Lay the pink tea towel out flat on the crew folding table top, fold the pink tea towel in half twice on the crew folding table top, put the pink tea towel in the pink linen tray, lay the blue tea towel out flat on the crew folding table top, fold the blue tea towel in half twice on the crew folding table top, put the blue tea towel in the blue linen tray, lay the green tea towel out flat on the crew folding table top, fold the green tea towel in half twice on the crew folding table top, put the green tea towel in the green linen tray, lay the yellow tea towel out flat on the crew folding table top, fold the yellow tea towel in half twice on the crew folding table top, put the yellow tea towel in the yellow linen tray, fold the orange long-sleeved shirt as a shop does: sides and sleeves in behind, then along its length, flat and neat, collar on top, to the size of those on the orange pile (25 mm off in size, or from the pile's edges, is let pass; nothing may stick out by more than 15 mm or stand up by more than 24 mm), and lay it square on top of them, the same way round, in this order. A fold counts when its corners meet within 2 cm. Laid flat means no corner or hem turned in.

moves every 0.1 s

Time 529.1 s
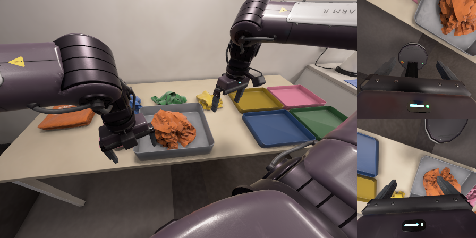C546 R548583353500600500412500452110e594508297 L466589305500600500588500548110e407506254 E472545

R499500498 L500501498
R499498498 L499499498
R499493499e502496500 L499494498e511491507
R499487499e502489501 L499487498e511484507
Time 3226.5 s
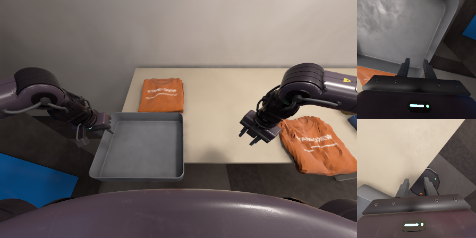C555 R571620312501600500565499424040e626534267 L424620319500598517402504482036e373539257 E500555

B502542500
B501538500
B501533500
B501528501
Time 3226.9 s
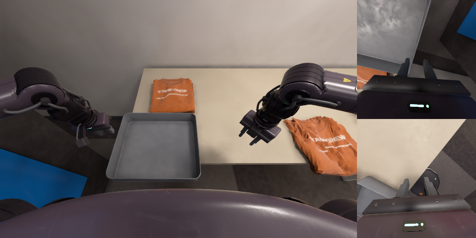C555 R571620312501600500565499424040e626534266 L424620319500598517402504482036e373539257 E500555

B501524500
B501519500
B501514500
B500509500
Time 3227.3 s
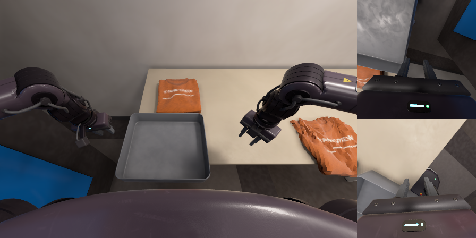C555 R571620312501600500565499424040e626534266 L424620319500598517402504482036e373539257 E500555

hold
hold
hold
hold
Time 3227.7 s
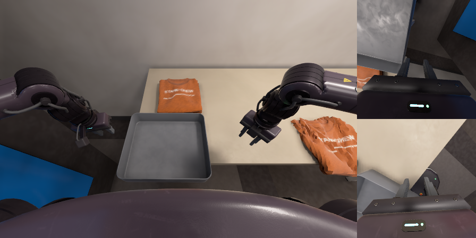C555 R571620312501600500565499424040e625534267 L423620320500598517402503482036e372539257 E500555

hold
hold
hold
hold
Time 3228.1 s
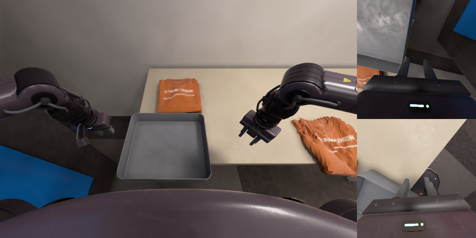C555 R571620312501600500565499424040e625534266 L423620319500598517402503482036e372539257 E500555

hold
L502502499500501500500
L503505499500502500500
L508511498500503501500
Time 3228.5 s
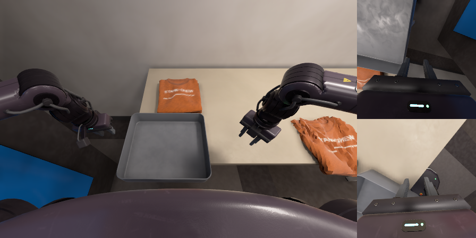C555 R571620312501600500565499424040e625534267 L424621319500599517401503483036e372539258 E500555

L513517498500505501500
L516520497500507501500
L517520498501508501505e507501519
L517519498501508501500e507503519
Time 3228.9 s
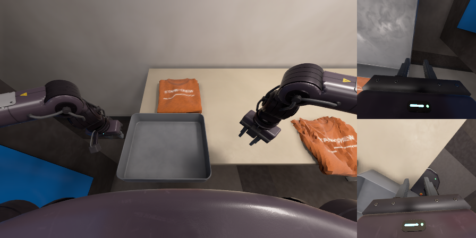C555 R571620312501600500565500424040e625534266 L432630319500598517400501494036e375539265 E500555

L514517498500506501500e507504517
L509512498500504501500e505505512
L505507499500502500497e502504505
hold
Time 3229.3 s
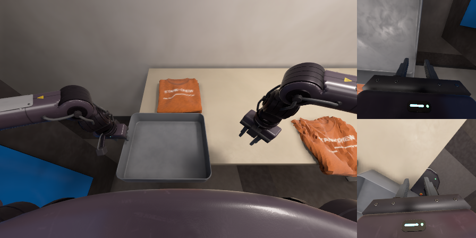C555 R571620312501600500565499424040e625534266 L435634319500599517400500499041e377540270 E500555

hold
L500500499
hold
hold
hold
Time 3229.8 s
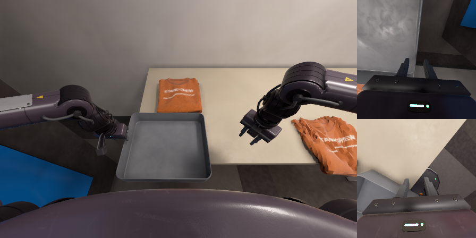C555 R571619312501600500565499424040e625534266 L435633318500599517400500499038e377540270 E500555

Re499493503 L500503499e501495503
L500507499
L500513500
L500517500e501510504
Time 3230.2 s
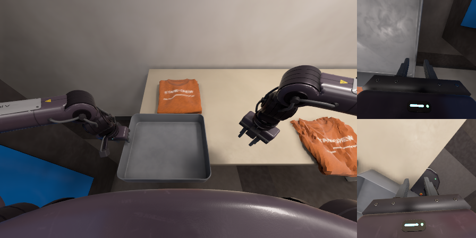C555 R571622312501600500565499424040e625534267 L435639319500599517400500500038e377542272 E500555

L500519501e501511504
L500521500
L500520500
L500518500
